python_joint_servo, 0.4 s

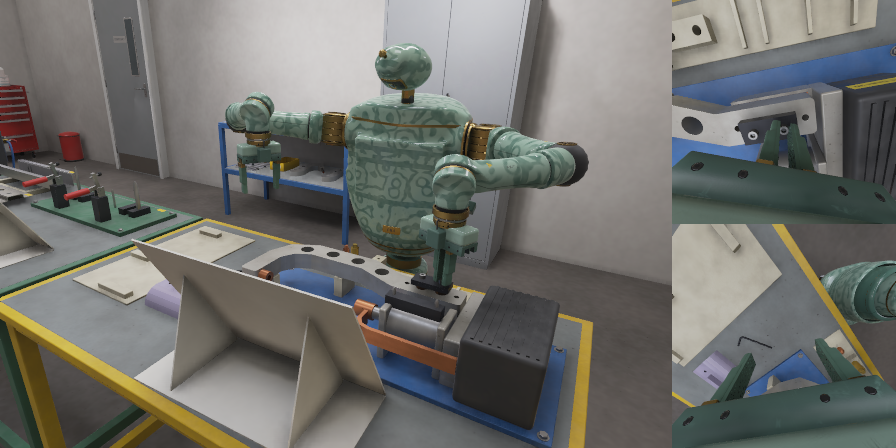R joints 110 66 -85 120 145 -125 39, 418 -301 207, 0 0 -100, -87 50 0, 84. L joints 104 44 -94 88 127 -107 51, 553 256 129, 0 0 -100, 46 89 0, 12. Torso joints 282. Base. Camera 1356 419 545, -83 -43 -36, -46 89 2
right.servo_j([1.916, 1.154, -1.479, 2.088, 2.523, -2.182, 0.673])
right.gripper.move(0.084)
left.servo_j([1.809, 0.764, -1.644, 1.539, 2.218, -1.873, 0.894])
left.gripper.move(0.012)
torso.move(0.282)
base.move(0.000, 0.000, 0.000)

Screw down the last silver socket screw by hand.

right.servo_j([1.880, 1.144, -1.483, 2.077, 2.469, -2.146, 0.683])
right.gripper.move(0.044)
left.servo_j([1.808, 0.764, -1.645, 1.539, 2.217, -1.873, 0.895])
left.gripper.move(0.028)
